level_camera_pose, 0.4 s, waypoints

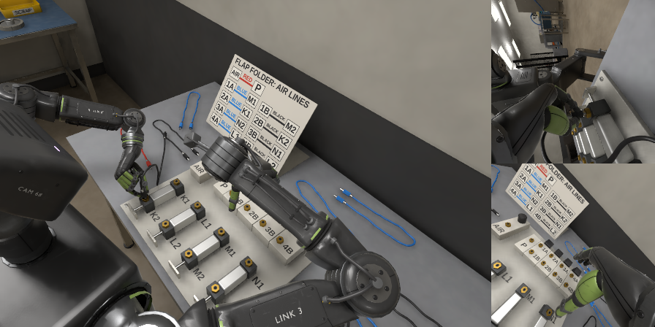R 38 576 475, 0 100 0, 61 0 79, 96, tips 15 -12 123, 21 106 124, 4 106 125, -13 107 122, -28 104 102. L -270 749 600, 61 62 -50, 64 -1 77, 0, tips 14 -37 123, 23 -55 125, 7 -45 63, -10 -43 56, -22 -42 51. Base. Camera 826, 4 71 70, 100 -6 0
R509644369500600500561500579096t500500500i500500500m500500500r500500500l500500500 L433687400561562450564499577000t500500500i500500500m500500500r500500500l500500500 B500500500

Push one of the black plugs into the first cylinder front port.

L433687401561562451564498577000t507472486i499528484m500500499r500501500l501500500
